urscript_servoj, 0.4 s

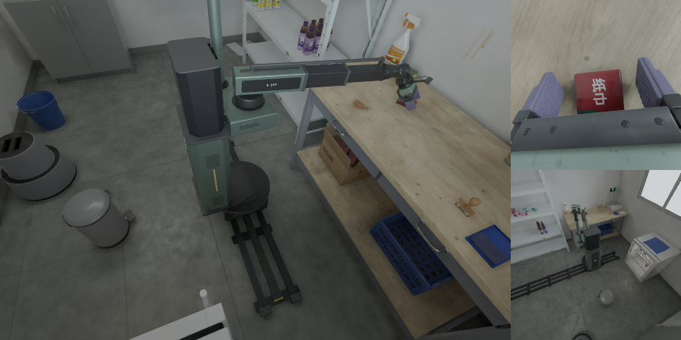R joints 11 188 174 -35 -58 -126, 876 -246 926, 43 -58 -69, -81 -59 0, 94. Torso joints 583. Base. Camera -307 -943 1697, 25 56 -79, 93 -35 5
servoj([0.1847, 0.188, 0.174, -0.6182, -1.0176, -2.2064])
rq_move(0)
set_torso([0.583])
set_base([0.000, 0.000, 0.0000])

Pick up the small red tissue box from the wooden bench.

servoj([0.1837, 0.188, 0.174, -0.6189, -1.0180, -2.2054])
rq_move(109)
